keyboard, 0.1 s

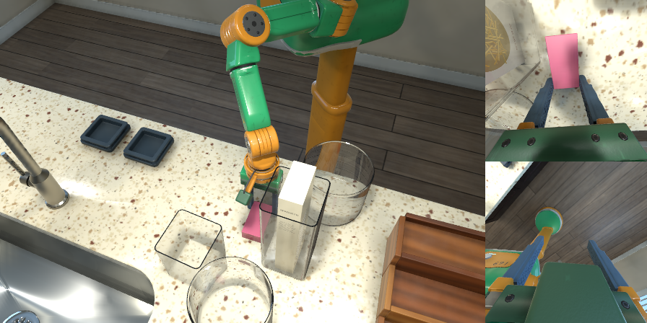R -174 381 1036, 0 100 0, -38 0 92, 80. L 9 762 466, 0 100 0, -94 0 35, 44. Camera 788, -4 79 62, 100 5 0

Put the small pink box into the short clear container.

L> a1 r7 x10
